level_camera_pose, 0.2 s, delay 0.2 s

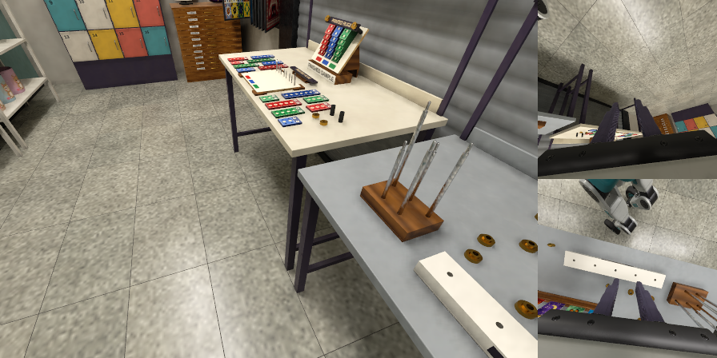R 381 230 112, -1 100 0, -42 0 91, 38. L -517 314 153, 13 71 70, -98 0 18, 38. Base. Head 5 40. Camera 498, 0 64 77, 100 0 0
R595557278499600500458500591038 L371578288513571570402500518038 B500500500 E500500

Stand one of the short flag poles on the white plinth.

B578500499
